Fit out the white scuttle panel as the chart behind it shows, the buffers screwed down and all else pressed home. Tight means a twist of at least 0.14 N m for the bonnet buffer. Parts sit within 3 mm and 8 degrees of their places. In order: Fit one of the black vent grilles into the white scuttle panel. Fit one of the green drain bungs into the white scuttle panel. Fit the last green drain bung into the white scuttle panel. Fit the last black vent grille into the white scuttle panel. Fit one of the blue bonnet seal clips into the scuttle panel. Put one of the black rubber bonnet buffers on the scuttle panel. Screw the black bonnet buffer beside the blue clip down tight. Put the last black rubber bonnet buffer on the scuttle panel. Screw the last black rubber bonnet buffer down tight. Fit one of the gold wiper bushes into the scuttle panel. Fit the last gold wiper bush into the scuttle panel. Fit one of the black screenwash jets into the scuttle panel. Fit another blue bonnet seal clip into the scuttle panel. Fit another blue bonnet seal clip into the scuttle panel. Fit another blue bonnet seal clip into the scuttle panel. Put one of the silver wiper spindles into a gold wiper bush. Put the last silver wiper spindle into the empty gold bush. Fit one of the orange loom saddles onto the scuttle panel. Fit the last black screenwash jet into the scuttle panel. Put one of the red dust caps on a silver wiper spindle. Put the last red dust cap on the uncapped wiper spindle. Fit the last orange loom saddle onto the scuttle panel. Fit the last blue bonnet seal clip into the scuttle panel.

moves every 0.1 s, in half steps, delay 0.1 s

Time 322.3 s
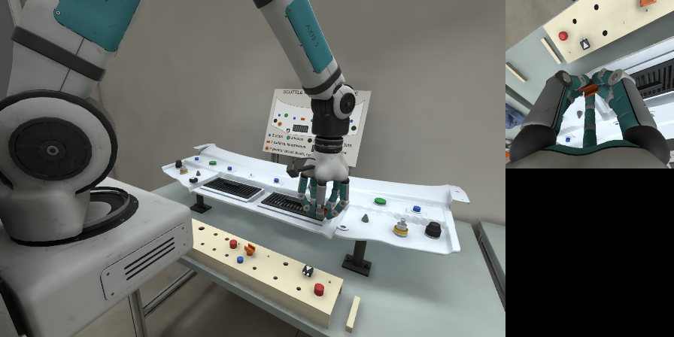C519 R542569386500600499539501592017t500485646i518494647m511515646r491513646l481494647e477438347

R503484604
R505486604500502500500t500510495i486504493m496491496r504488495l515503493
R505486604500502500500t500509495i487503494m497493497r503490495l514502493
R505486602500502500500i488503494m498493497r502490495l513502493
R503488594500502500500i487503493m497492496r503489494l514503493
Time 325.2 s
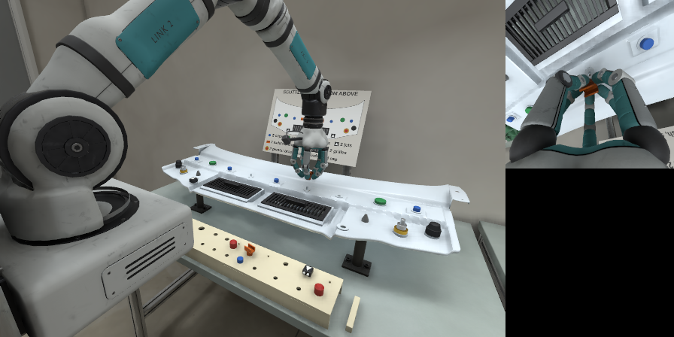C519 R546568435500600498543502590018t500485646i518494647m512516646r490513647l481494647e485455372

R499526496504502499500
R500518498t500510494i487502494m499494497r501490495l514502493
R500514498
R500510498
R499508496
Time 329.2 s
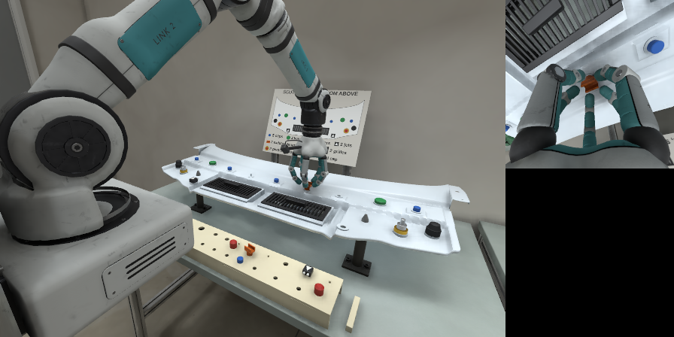C519 R545571433500600500544500590037t500473646i525492647m516521646r484521647l475492646e485454371

R484468442501502498500
R475484418501504498500i501500500
R470490402501504498500
R468492397501504498500
R468494395501504498500
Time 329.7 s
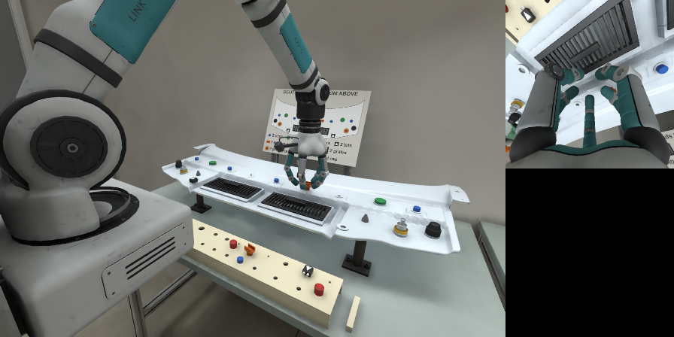C519 R538566411503600502547497588040t500472646i527491647m516523646r483523647l474492646e476441357

R468496395501504498500
R470506396501504498500
R474520397503506495500
R481542406504506493500
R490562418504504491500
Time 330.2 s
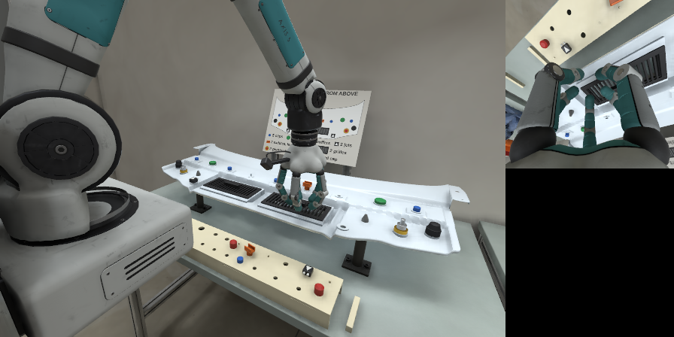C519 R531571384508600505551492586040t500472646i527491647m516523646r483523647l474492646e469433343

R499574436503504489500
R502574452503504489500
R504564466504504491500
R504548474502502493500
R504532483501502496500
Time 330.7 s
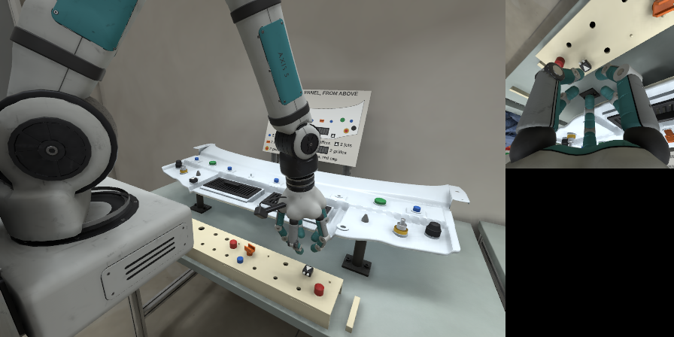C519 R532589372516598508552485584040t500472646i527491647m516523646r483523647l474492646e479438344

R501520489501502496500
R502514493
R503512497
R504510499
R504508501
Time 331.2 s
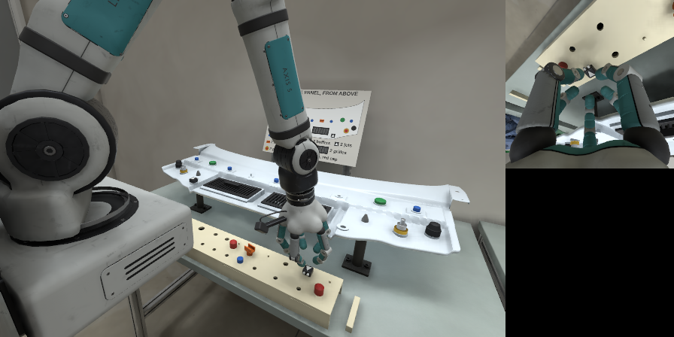C519 R533594370518598508553483583040t500472646i527491647m516523646r483523647l474492646e483440346

hold
hold
R500498498502500500500
hold
hold
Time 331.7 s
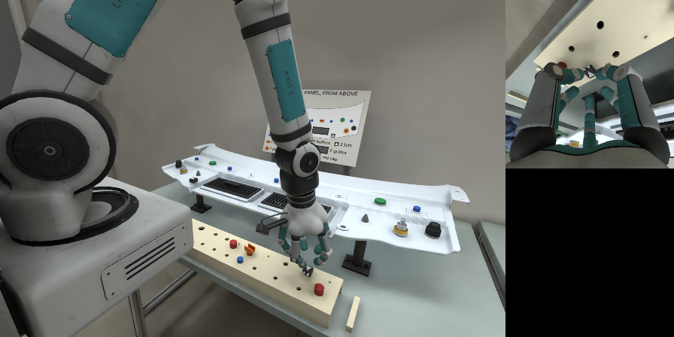C519 R533594371518598509553483583040t500472646i527491647m516523646r483523647l474492646e483441346

R500506500
R502516500
R505528503
R507536504
R505536505497500505500
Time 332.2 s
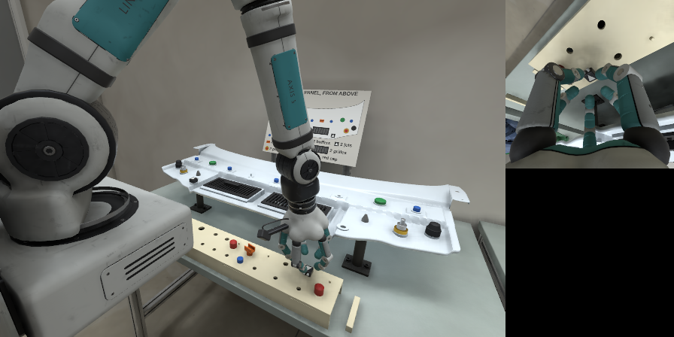C519 R535600371518598509553483583040t500472646i527491647m516523646r483523647l474492646e489445348

R505530503494500510500
R502520501496500509500
R502512501498500507500
R500504500
hold
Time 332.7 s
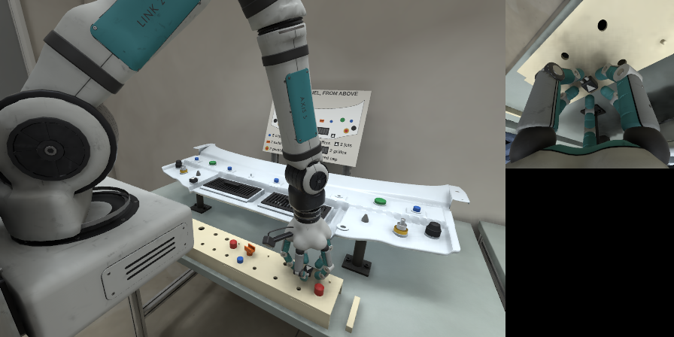C519 R535606372511599506553489584040t500472646i527491647m516522646r483523647l474492646e493449351

Rt500501500i498501500m499499500r501498500l502500500
R500500498t500504500i495502500m497496500r503496500l505501500
Rr503496500
Rt500504500i495501500m497496500r503495500l505502500
Ri495501500m497496500r503495500l505502500
Rt500499500i495501500m500499500r501499500l505502500
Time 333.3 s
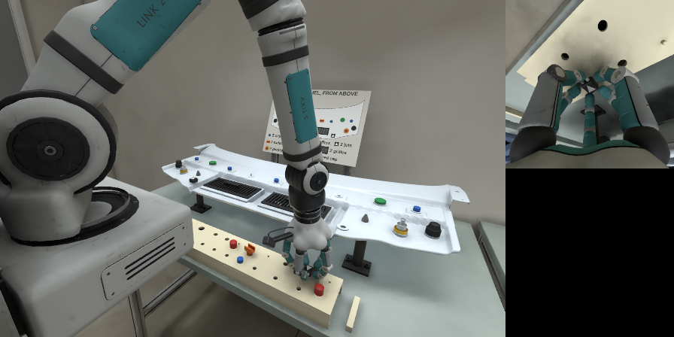C519 R535606372511599506553489584031t500476647i521493647m514519647r486519647l479493647e494449351

Ri495502500l505502500
Ri495502500m500500499r500500499l505502500
Ri498501499m499499499r502498499l501500499
Rt500504499i494502497m496494498r505494497l505501497
Rt500507497i490503494m493491495r508490494l510503494
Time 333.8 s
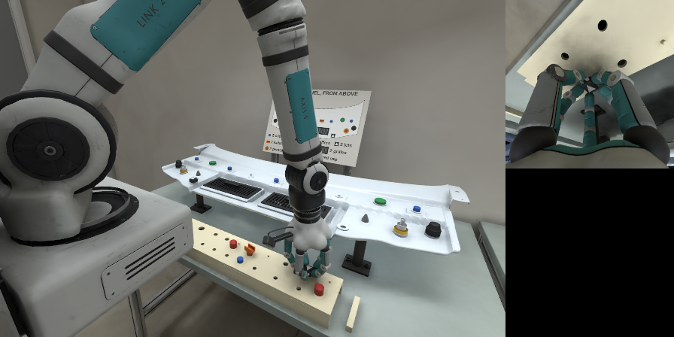C519 R535606372511599506554489584032t500475646i518494647m514519647r486519647l482495647e494449351

hold
Rr506491495
hold
Rm496493497
hold
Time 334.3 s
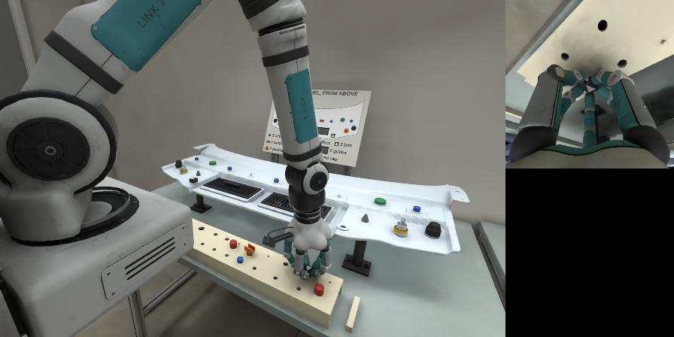C519 R535606372511599506554489584028t500476646i517494647m512517646r487517646l483495646e494449351

hold
R497486497t500509496i486505492m493489493r509488493l513504493
R495472495t500512494i482506489m490485490r511485490l517505490
R492456494
R492444492500506502500m491486491r510485491
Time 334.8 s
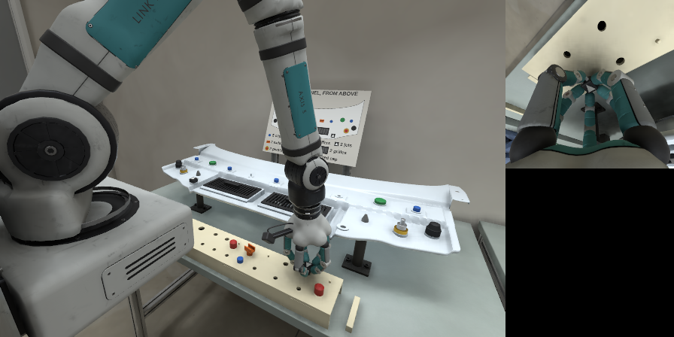C519 R535600372511599506554489584026t500476646i517494646m512516646r488516646l484495646e489445349

R496436491501538506500t500512494r509485491
R500436492504572507500
R502440493506588509500
R504444493504594509500
R509448494504596509500
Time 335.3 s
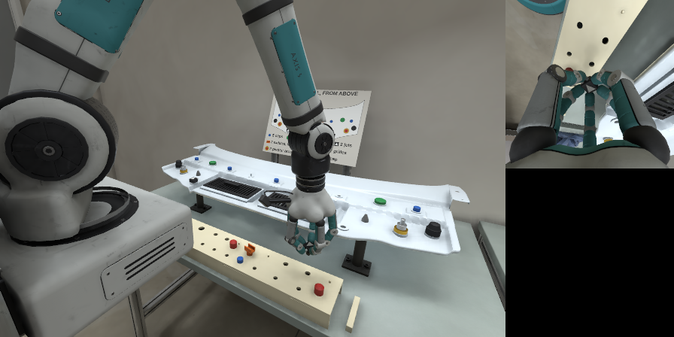C519 R534584370508600503593492535026t500476646i517494646m512516645r488516646l484495646e478437343

R512454497502596510500
R516460504502596508500
R521464509502594508500
R528468512500594506500
R532472515498596507500
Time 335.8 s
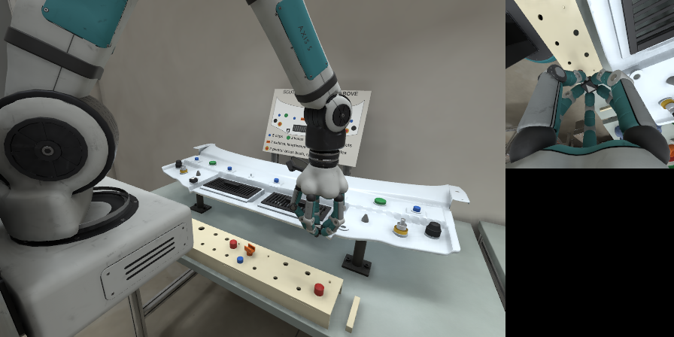C519 R540573371502600500585498447026t500476646i517494646m512516645r488516646l484495646e476436341

R534478520498596507500t500513494m492486492r508485492
R537480524497594505500
R540482527495594503500
R542484527495594503500
R542486527495592503500
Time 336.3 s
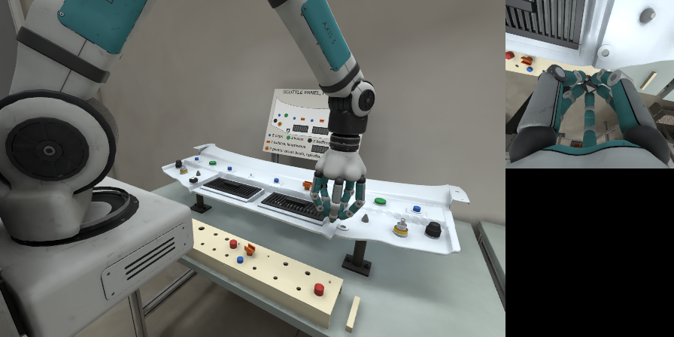C519 R550568378496600497511498401026t500476646i517494646m512516646r488516646l484495646e482440345

R539488523494586501500
R529492518494568501500
R519494512496550501500
R513496509496538499500
R508500506496528499500
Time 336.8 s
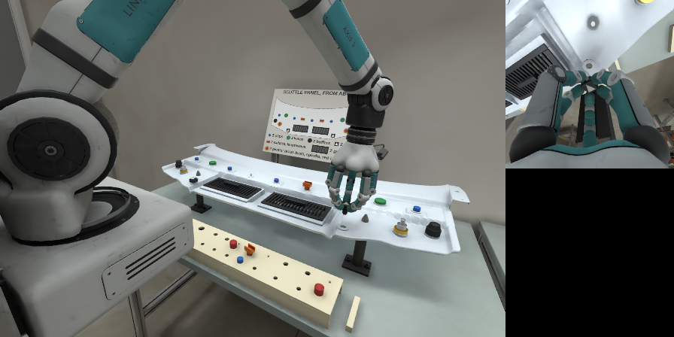C519 R558566383492600496453492412026t500476646i517494646m512516646r488516646l484495646e488444348

R502504501498516500500
R498506499i482505489m493486492r508485491
hold
hold
hold
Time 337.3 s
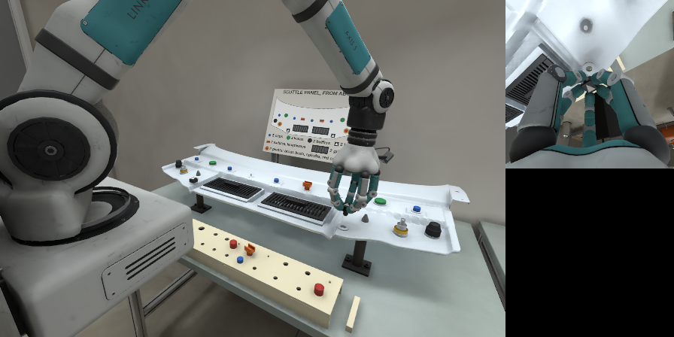C519 R558567383492600495447491416026t500476646i517494646m512516646r488516646l484495646e489445349

R498510499502502500500
R497522497505504497500
R497528497505504497500
R497528497506502499500
R500524498t500513493m494486492l517504490
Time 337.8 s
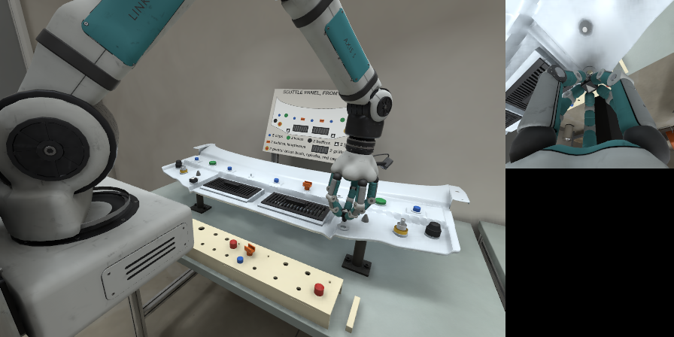C519 R558573383493600499445495417026t500476646i517494646m512516646r488516646l484495646e491446349

R500516498
R498514499
R498518499
R498522499
R500522498
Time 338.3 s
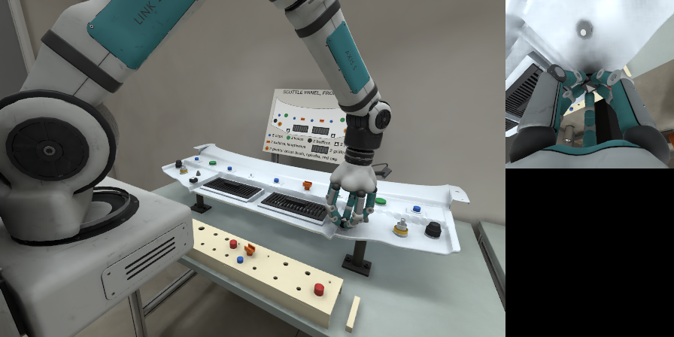C519 R558579383493600500445496417026t500476646i517494646m512516645r488516646l484494646e493449350

R500518498
R500524498m494486493r507485492
R500522500t500512495i483506490m490487492r511485491l517506490
hold
R500512498
